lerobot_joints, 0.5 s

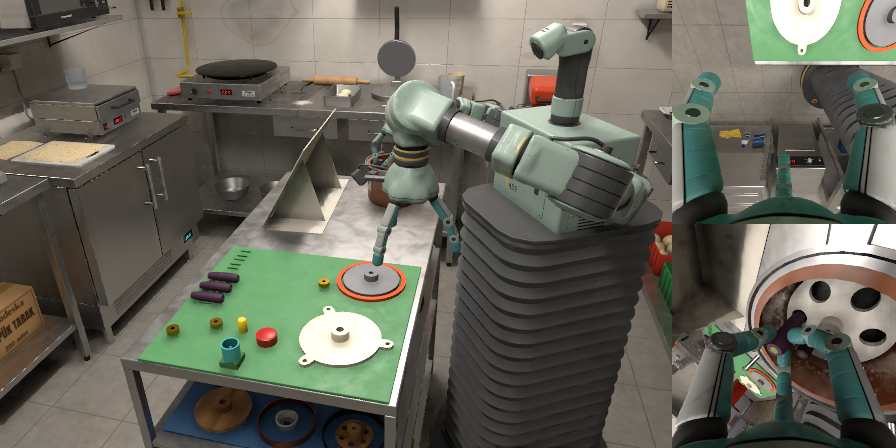R joints 114 124 -96 120 -114 95 -5, 259 -557 129, 50 13 -85, -78 49 -39, 19, tips 0 -19 146, 12 7 144, -17 10 146. L joints 120 40 -96 91 -113 129 -85, 491 235 302, 0 0 -100, 0 -100 0, 142, tips 0 82 147, 71 -41 147, -71 -41 147. Torso joints 376. Base. Camera 823 1020 779, -22 -86 -46, -96 26 -3
{"right_j1.pos": 114.5, "right_j2.pos": 124.1, "right_j3.pos": -95.8, "right_j4.pos": 119.8, "right_j5.pos": -113.7, "right_j6.pos": 95.1, "right_j7.pos": -5.0, "right_grip.pos": 13, "right_thumb_x.pos": 0.0, "right_thumb_y.pos": -19.0, "right_thumb_z.pos": 145.7, "right_index_x.pos": 11.8, "right_index_y.pos": 6.5, "right_index_z.pos": 143.7, "right_middle_x.pos": -16.7, "right_middle_y.pos": 10.0, "right_middle_z.pos": 146.0, "left_j1.pos": 119.9, "left_j2.pos": 40.4, "left_j3.pos": -96.0, "left_j4.pos": 90.6, "left_j5.pos": -113.4, "left_j6.pos": 129.2, "left_j7.pos": -84.8, "left_grip.pos": 100, "left_thumb_x.pos": 0.0, "left_thumb_y.pos": 82.0, "left_thumb_z.pos": 146.6, "left_index_x.pos": 71.1, "left_index_y.pos": -41.1, "left_index_z.pos": 146.5, "left_middle_x.pos": -71.1, "left_middle_y.pos": -41.1, "left_middle_z.pos": 146.5, "t1.pos": 375.8, "forward.pos": 0.0, "left.pos": 0.0, "turn_left.pos": 0.0}

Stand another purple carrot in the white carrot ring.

{"right_j1.pos": 116.6, "right_j2.pos": 125.5, "right_j3.pos": -102.1, "right_j4.pos": 119.7, "right_j5.pos": -115.1, "right_j6.pos": 90.9, "right_j7.pos": -4.7, "right_grip.pos": 2, "right_thumb_x.pos": -1.0, "right_thumb_y.pos": -8.0, "right_thumb_z.pos": 140.7, "right_index_x.pos": 10.9, "right_index_y.pos": 5.5, "right_index_z.pos": 142.8, "right_middle_x.pos": -3.4, "right_middle_y.pos": -4.4, "right_middle_z.pos": 136.4, "left_j1.pos": 120.1, "left_j2.pos": 40.3, "left_j3.pos": -96.1, "left_j4.pos": 90.5, "left_j5.pos": -113.4, "left_j6.pos": 129.3, "left_j7.pos": -84.9, "left_grip.pos": 100, "left_thumb_x.pos": 0.0, "left_thumb_y.pos": 82.0, "left_thumb_z.pos": 146.6, "left_index_x.pos": 71.1, "left_index_y.pos": -41.1, "left_index_z.pos": 146.5, "left_middle_x.pos": -71.1, "left_middle_y.pos": -41.1, "left_middle_z.pos": 146.5, "t1.pos": 374.7, "forward.pos": 0.0, "left.pos": 0.0, "turn_left.pos": 0.0}
